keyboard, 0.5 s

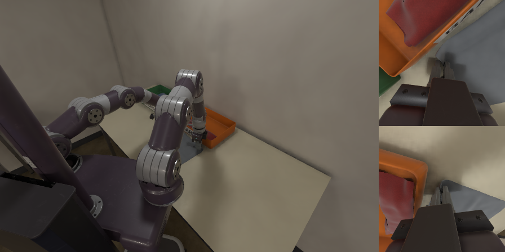R 34 736 736, 0 100 0, -34 0 -94, 8. L -134 735 908, 18 97 17, -12 19 -97, 12. Base. Camera 760, -2 62 78, 100 3 0

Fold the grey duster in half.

R> d1 r7 z7 L> r6 w1 z3
